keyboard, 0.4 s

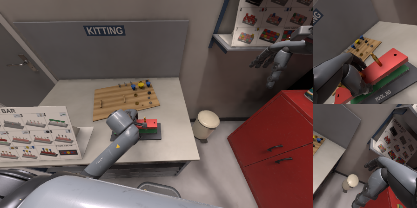R 372 233 335, 0 100 0, 18 0 98, 96, tips 17 -13 122, 29 106 123, 6 107 125, -18 107 121. L -121 545 317, 0 100 0, 4 0 -100, 43, tips 17 -15 124, 26 -75 125, 6 -75 124, -14 -43 56. Base. Head 10 50. Camera 1499, 0 77 64, 100 0 0

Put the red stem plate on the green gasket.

L> f5 x14
